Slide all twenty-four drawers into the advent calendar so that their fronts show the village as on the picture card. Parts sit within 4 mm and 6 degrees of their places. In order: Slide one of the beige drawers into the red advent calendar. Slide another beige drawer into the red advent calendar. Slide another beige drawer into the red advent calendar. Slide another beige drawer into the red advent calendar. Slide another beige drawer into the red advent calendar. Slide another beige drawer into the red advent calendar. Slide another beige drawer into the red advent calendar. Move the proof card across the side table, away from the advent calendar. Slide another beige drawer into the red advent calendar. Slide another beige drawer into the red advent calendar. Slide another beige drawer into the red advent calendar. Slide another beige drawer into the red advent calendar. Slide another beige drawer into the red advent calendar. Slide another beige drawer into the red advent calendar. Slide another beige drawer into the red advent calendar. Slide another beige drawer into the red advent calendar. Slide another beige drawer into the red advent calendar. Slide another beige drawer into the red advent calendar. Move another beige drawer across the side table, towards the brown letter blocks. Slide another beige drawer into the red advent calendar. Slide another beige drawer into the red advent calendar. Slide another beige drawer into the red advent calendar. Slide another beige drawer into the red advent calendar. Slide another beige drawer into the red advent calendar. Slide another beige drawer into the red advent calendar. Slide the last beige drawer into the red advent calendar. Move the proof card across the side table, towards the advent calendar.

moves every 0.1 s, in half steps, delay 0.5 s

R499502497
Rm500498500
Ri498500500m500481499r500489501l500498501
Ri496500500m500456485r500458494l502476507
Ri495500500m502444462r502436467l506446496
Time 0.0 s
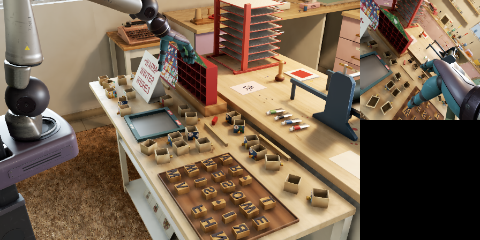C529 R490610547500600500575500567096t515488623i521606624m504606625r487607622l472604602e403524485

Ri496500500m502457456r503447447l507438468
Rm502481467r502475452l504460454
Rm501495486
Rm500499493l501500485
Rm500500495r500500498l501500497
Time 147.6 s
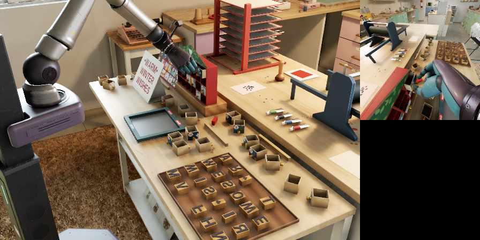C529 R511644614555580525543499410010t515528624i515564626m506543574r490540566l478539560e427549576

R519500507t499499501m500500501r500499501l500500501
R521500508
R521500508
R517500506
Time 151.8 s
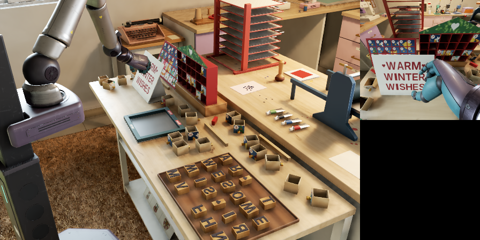C529 R444659662488580558598500521035t515513624i515581626m506543574r490540566l479539560e419546579

R425524554499458502500
R427522555500458500500
R430524554500458500500
R436526551502462501500
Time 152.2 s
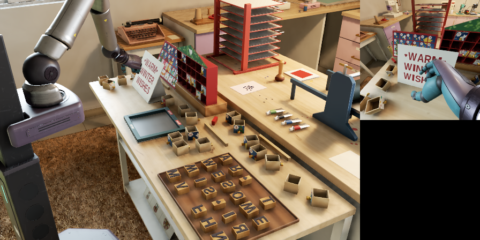C529 R431662672474581553589500545036t515512624i515582626m506543574r490540566l479539560e423551582

R441526546502464501500
R446526540502468501500
R451528535500470500500
R457530532500474500500
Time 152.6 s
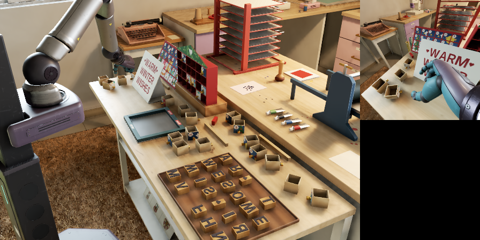C529 R418666681461581544576500565036t515512624i515582626m506543574r490540566l479539560e427558586

R462532530500478500500
R472536524500484500500
R480540517502490501500
R489538508502494501500
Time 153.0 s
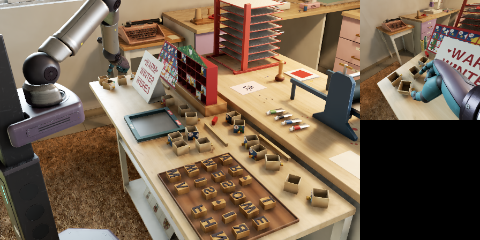C529 R408671689453581536561500579036t515512624i515582626m506543574r490540566l479539560e432567590

R495532502
R498520499
hold
hold
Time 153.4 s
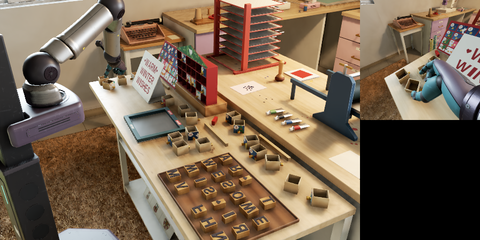C529 R403677693449581530552501585036t515512624i515582626m506543574r490540566l479539560e434576594

hold
R502514496
R502528496501500498500
R501538494
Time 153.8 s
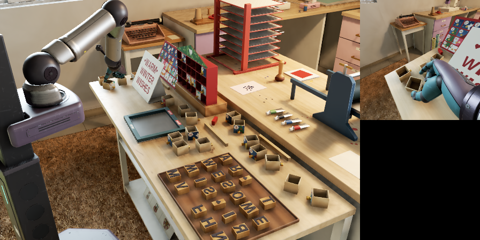C529 R402681694449580530551500586036t515512624i515582626m506543574r490540566l479539560e435580595

R500540496
R500534496
R502528496
R502516496
hold
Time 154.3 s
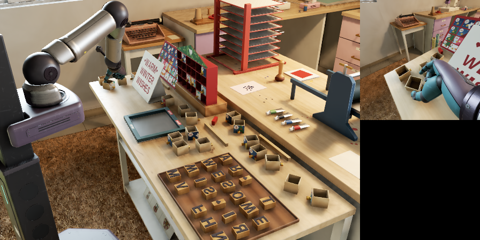C529 R402684694449581530551500586036t515512624i515582626m506543574r490540566l479539560e436583596

hold
hold
Rt500505500i500495500
hold
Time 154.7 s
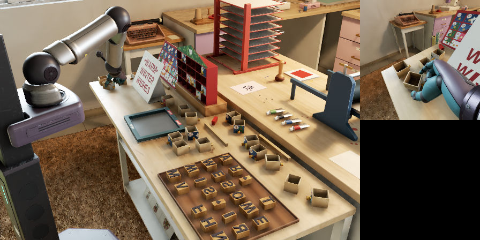C529 R402689693449581530551500586036t515512624i515582626m506543574r490540566l479539560e437588596

Rt500505500i500495500
Rt500504500i500495500
Rt500504500i500495500
Ri500495500
Rt500499500i500499500
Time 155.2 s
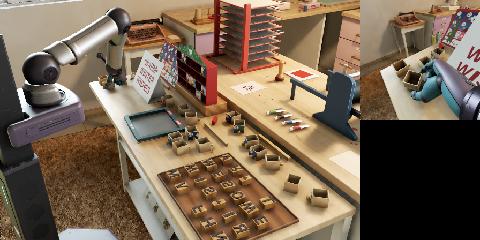C529 R402690693449581530551500586033t515514624i515580626m506543574r490540566l479539560e437588596

Rt500504499i500495499m500500499r500500499l500500499
Rt501509498i501491498m500500497r500500497l500500497
Rt501512498i501489498
Rm500500497r500500497
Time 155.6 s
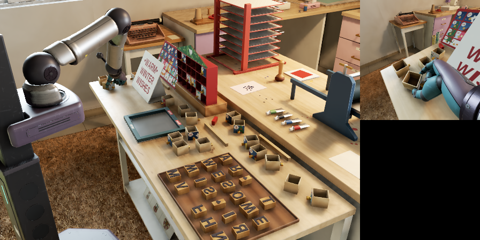C529 R402690693449581530551500586026t515518625i515575626m506543574r490540566l479539560e437588596

Rt500512498i501489498m500500497r500500497l501501497
Rm500500497r500500497
Rm500500497r500500497
Rm500500497r500500497l500500498
hold
